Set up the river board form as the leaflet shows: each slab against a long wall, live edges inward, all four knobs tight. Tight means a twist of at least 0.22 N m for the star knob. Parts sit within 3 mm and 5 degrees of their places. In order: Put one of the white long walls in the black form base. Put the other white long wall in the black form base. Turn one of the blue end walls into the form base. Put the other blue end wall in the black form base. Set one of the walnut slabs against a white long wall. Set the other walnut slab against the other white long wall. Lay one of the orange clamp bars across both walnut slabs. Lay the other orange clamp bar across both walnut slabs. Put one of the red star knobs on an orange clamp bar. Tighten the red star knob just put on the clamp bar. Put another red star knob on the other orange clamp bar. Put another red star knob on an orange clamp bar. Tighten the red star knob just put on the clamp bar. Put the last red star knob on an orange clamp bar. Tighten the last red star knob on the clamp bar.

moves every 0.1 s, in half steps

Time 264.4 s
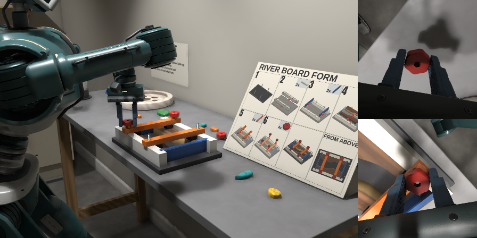C517 R455591543499600499400499508034e484523476 L381598666499600501545499589034e335526608

R499500502500602500500
R501500502502602499500
R501500502502600499500
R501500502500602500500
R501500502500602500500
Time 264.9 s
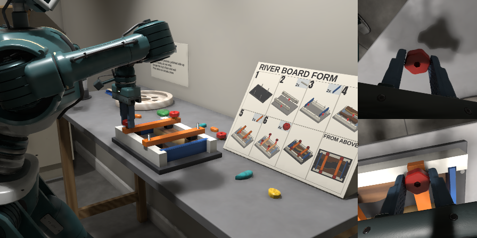C517 R454592543499600500450499587034e483519476 L381598666499600501545499589034e335526608

R501500502500602500500
R501500502500600500500e493476504
R500500500500602500500
R500500500500602500500
R501500502500594500500
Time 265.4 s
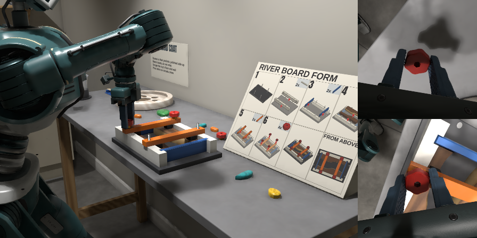C517 R454592544500600501542499591034e481513477 L381598666499600501545499589034e335526609

R501500502500558500500
R500500500500520500500
hold
hold
R500500500500500500514
R500500500500500500512
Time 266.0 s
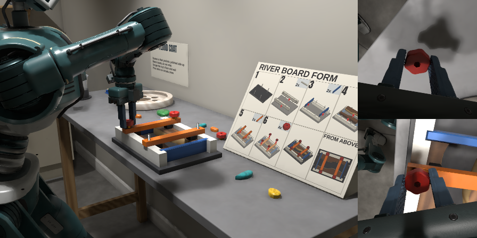C517 R455592544500600501557499582036e481512477 L381598666499600501545499589034e335526609

hold
hold
R500500500500476500500
R500500500500436500500
R500500500500408500500
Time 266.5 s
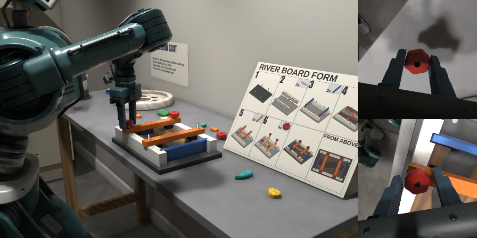C517 R454592544500600501537499593046e481513477 L381598666499600501545499589034e335526609

R500500500500400500500
R500500500500400500500
R500500500500400500500
R500500500500398500500
R500500500500398500500
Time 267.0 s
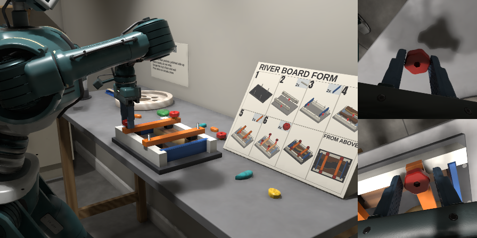C517 R454591543499600500454499589046e483519476 L381598666499600501545499589034e335526609

R502500499500400500500
R502500499500400500500
R500500500500398500500
R500500500502398499500
R498500501502398499500
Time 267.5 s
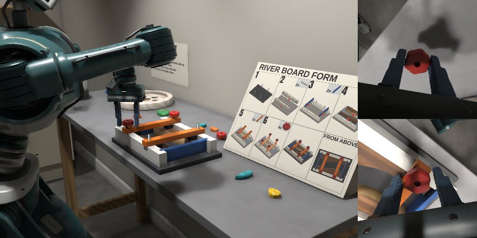C517 R455592543499600499400499503046e484523475 L381598666499600501545499589034e335526609

R498500499500400500500
R500500500500400500500
R501500502500398500500
R500502500500400500500
R500502500500400500500
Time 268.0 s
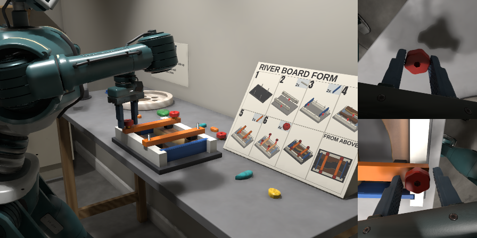C517 R455592543500600499441499420046e485526475 L381598666499600501545499589034e335526609

R500500500500398500500
R500500500500398500500
R500500500500400500500
R500500500500400500500
R502500499500398500500
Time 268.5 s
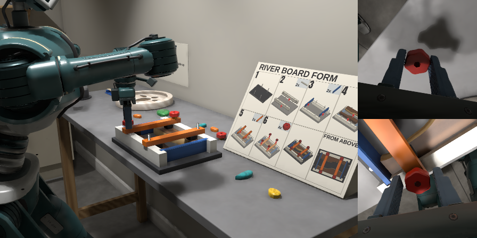C517 R455592543501600500523500403046e485528475 L381598666499600501545499589034e335526609

R502500499500398500500
R500500500500400500500
R499500502500400500500
R499500502500398500500
R500500500500398500500
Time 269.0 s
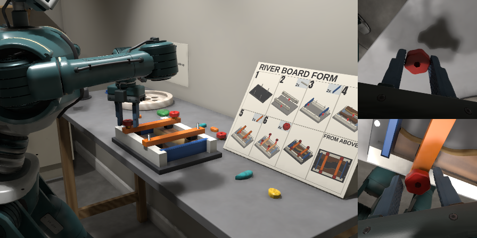C517 R455592544500600500596500473046e485530475 L381598666499600501545499589034e335526609

R499500498500422500500
R499500498500464500500
hold
hold
R500500500500500500496
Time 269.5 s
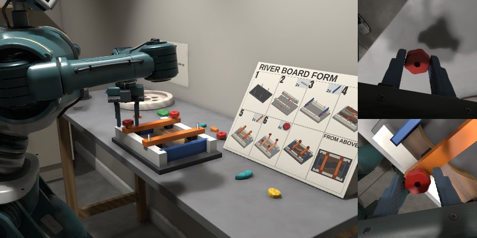C517 R455592544500600501600500508046e485531475 L381598666499600501545499589034e335526609

hold
R500500500500500500496
R500500500500500500496
hold
R500500500500500500496
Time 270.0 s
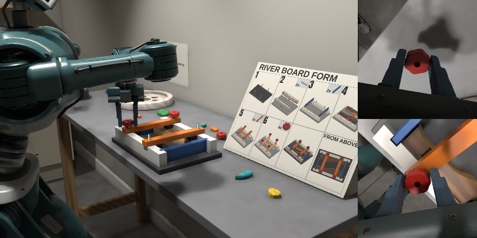C517 R455592544500600501600500508037e485531475 L381598666499600501545499589034e335526609

R500500500500500500496
hold
R500500500500500500496
hold
R500500500500500500496
R500500500500500500505
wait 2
R500500500500542500500
R500500500500586500500
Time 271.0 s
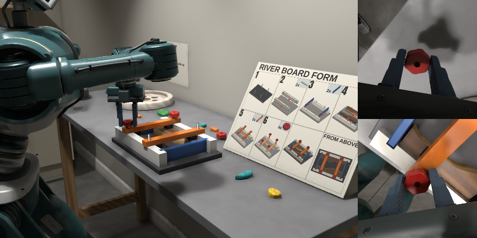C517 R455592544500600501600500495034e485530475 L381598666499600501545499589034e335526609

R500500500500600500500e498484501
R500500500500600500500
R500500500500602500500
R500500500500602500500
R498500501500602500500
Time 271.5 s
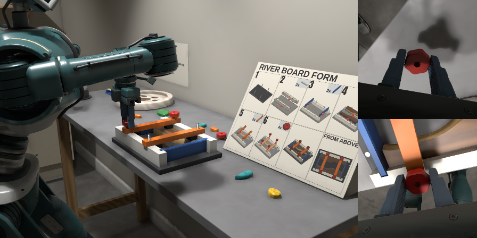C517 R456592543501600500545500411034e485527475 L381598666499600501545499589034e335526608

R498500501500602500500
R499500502500600500500
R499500502500600500500
R499500502500600500500
R499500502500602500500
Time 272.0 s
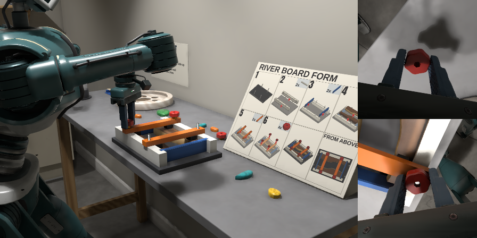C517 R456592543500600499452500412034e485525475 L381598666499600501545499589034e335526608

R499500502500602500500
R499500502500602500500
R499500502500602500500
R499500502500600500500
R499500502500600500500
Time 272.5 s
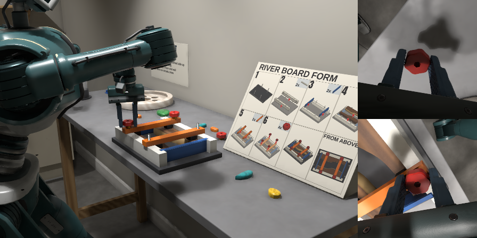C517 R455592543500600499402500480034e484523476 L381598666499600501545499589034e335526608

R499498502500602500500
R499500502500602500500
R499500502500602500500
R499500502500602500500
R499500502500600500500
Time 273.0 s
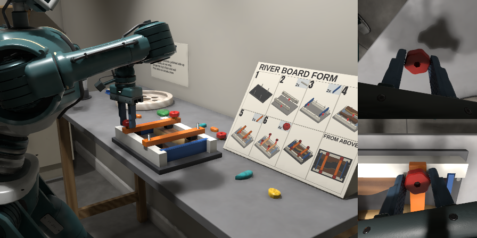C517 R454592543499600500434500576034e483520476 L381598666499600501545499589034e335526608

R499500502500600500500
R499500502500602500500
R501500502500602500500
R501498502500602500500
R501498502500602500500
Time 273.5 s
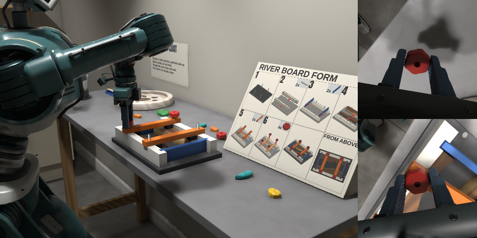C517 R454592544499600501525500597034e482515477 L381598666499600501545499589034e335526608

R501498502500594500500
R501498502500558500500
R501498502500520500500
hold
hold
R501498502500500500514
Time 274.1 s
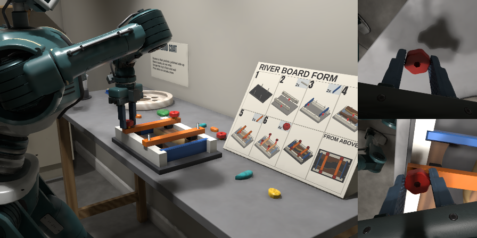C517 R455592544500600501557500582034e481513477 L381598666499600501545499589034e335526608

R501498502500500500512
hold
hold
R499500498500476500500
R499500498500436500500
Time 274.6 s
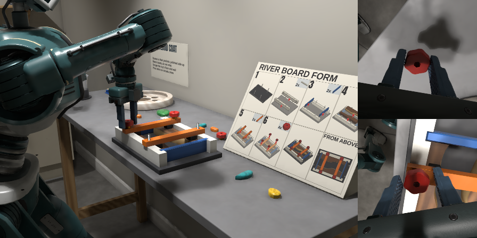C517 R455592544500600501552500586046e481513477 L381598666499600501545499589034e335526608

R500500500500410500500
R500500500500404500500
R500500500500402500500
R500500500500402500500
R500500500502402499500
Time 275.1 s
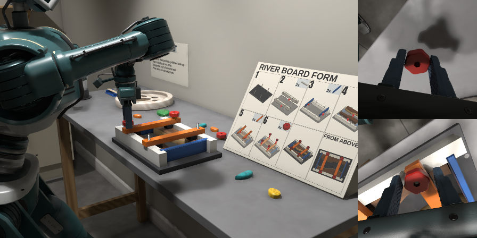C517 R454591544499600500465500594046e483518476 L381598666499600501545499589034e335526608

R500502500500402500500
R500502500500402500500
R500500500500402500500
R499500498500402500500
R500500500500402500500
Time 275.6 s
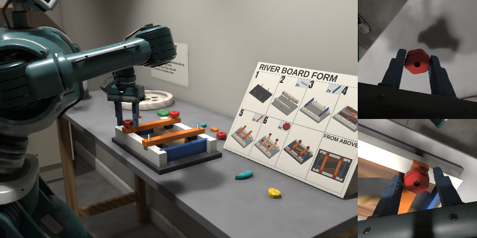C517 R454592543499600499407499536046e484522476 L381598666499600501545499589034e335526608

R500500500500402500500
R500500500500400500500
R500500500500402500500
R500500500500402500500
R500500500500402500500
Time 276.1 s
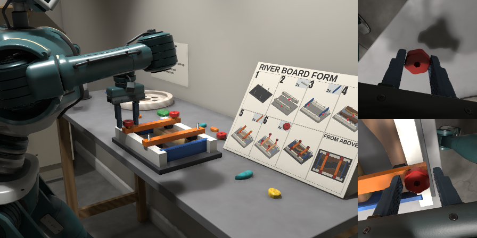C517 R455592543500600499421499438046e484525475 L381598666499600501545499589034e335526608

R500500500500402500500
R500500500500402500500
R500500500500402500500e500502500
R500500500500402500500
R500500500500402500500
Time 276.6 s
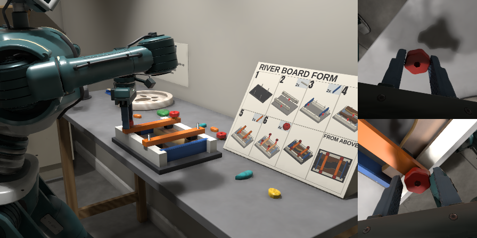C517 R455592543501600499493499400046e485527475 L381598666499600501545499589034e335526608

R500500500500402500500
R500500500500402500500
R500500500500424500500
R500500500500464500500
hold
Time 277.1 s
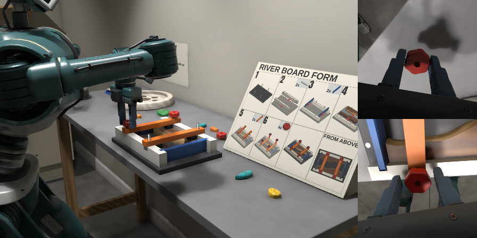C517 R455592544501600500567500426046e485529475 L381598666499600501545499589034e335526608

hold
R500500500500500500494
hold
R500500500500500500494
hold
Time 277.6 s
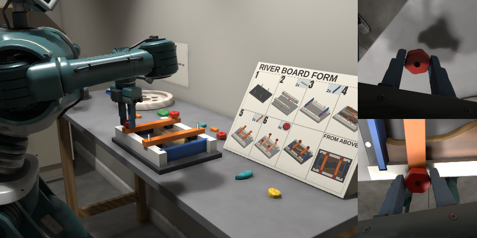C517 R455592544501600500568500427035e485529475 L381598666499600501545499589034e335526608

R500500500500500500494
hold
hold
hold
R501500502500500500494
hold
hold
hold
R500500500
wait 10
R500500500500508500500
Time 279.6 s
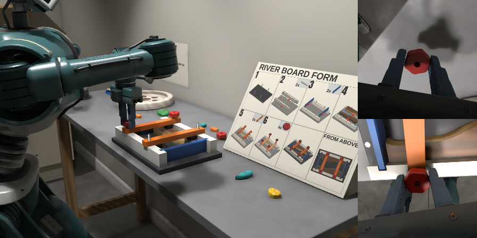C517 R456592544501600500568499427033e485529475 L381598666499600501545499589034e335526608

R500500500500520500500
R500500500500528500500
R500500500500530500500
R500500500500530500500
R500500500500530500500
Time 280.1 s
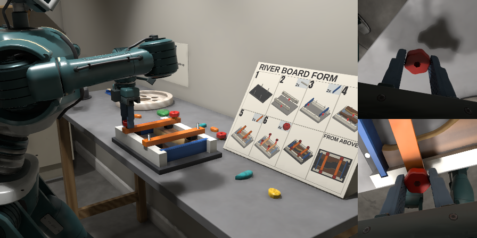C517 R456592543501600500549499413033e485528475 L381598666499600501545499589034e335526608

R500500500500530500500
R500500500500530500500
R500500500500530500500
R500500500500530500500
R500500500500530500500
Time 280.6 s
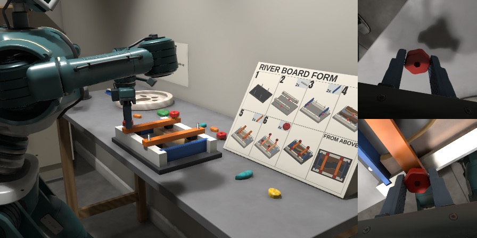C517 R456592543501600500522499402033e485528475 L381598666499600501545499589034e335526608

R500500500500530500500
R500500500500530500500
R500500500500530500500
R500500500500530500500
R500500500500530500500
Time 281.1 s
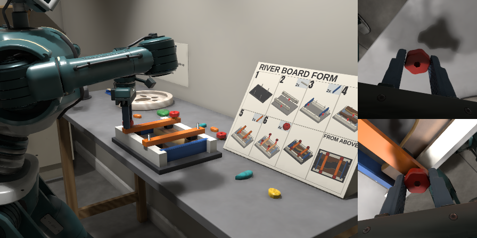C517 R456592543501600499493499400033e485527475 L381598666499600501545499589034e335526608

R500500500500530500500
R500500500500530500500
R500500500500524500500
hold
hold
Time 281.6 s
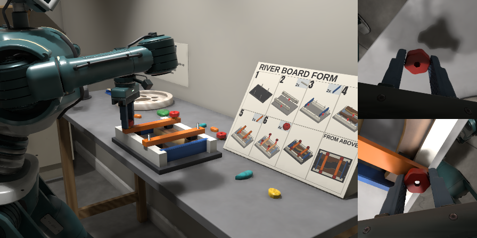C517 R455592543501600499471499404033e485527475 L381598666499600501545499589034e335526608

hold
R500500500500518500500
R500500500500548500500
R500500500500570500500
R500500500500576500500
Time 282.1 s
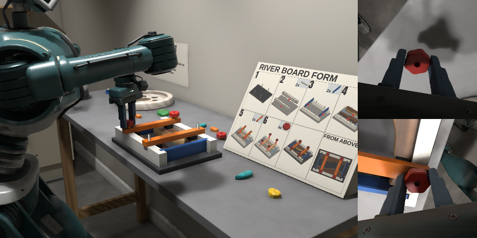C517 R455592543500600499443499418033e485526475 L381598666499600501545499589034e335526608

R500500500500576500500
R500500500500576500500
R500500500500576500500
R500500500500576500500
R500500500500576500500
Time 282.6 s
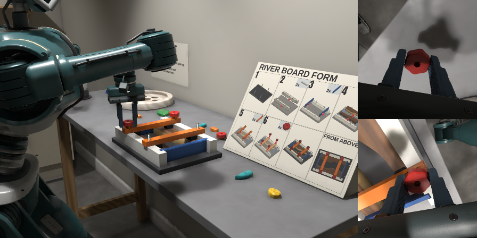C517 R455592543500600499405499470033e484524475 L381598666499600501545499589034e335526608

R500500500500576500500
R500500500500576500500
R500500500500576500500
R500500500500576500500
R500500500500576500500
